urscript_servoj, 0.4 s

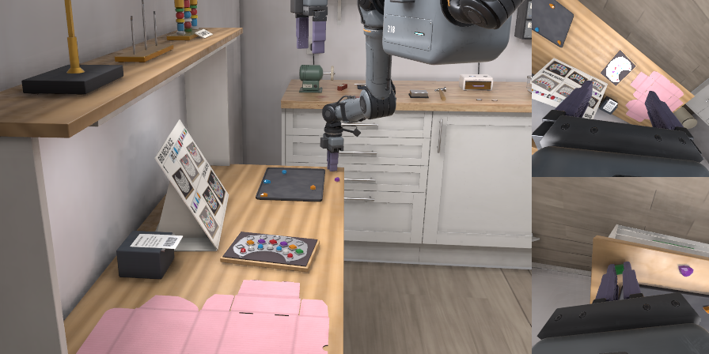R joints -8 6 96 71 -35 -76 -59, -13 -649 16, 1 0 -100, 5 100 0, 14. L joints 135 3 -100 113 -63 37 -155, 316 -57 539, 0 0 -100, 0 100 0, 94. Torso joints 616. Base. Camera 856 1317 709, -28 -90 -32, -95 30 -1
servoj([-0.1417, 0.1086, 1.6785, 1.2471, -0.6140, -1.3304, -1.0291]) # right
rq_move(216) # right
servoj([2.3476, 0.0593, -1.7527, 1.9797, -1.1022, 0.6528, -2.7053]) # left
rq_move(0) # left
set_torso([0.616])
set_base([0.000, 0.000, 0.0000])

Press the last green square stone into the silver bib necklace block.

servoj([-0.1232, 0.0995, 1.7039, 1.2933, -0.6395, -1.3730, -1.0245]) # right
rq_move(254) # right
